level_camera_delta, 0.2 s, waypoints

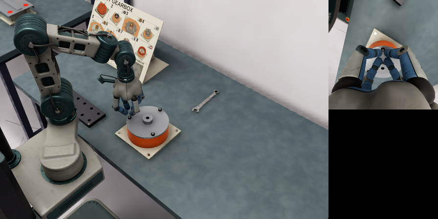R -129 979 943, 1 100 0, 83 0 56, 15, tips 0 -17 156, 16 0 156, 0 17 156, -17 0 156. Base. Camera 1966, 0 72 69, 100 0 0

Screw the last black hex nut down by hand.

R515491506500468501504t500498501i503500501m500502501r499500501 B500500500
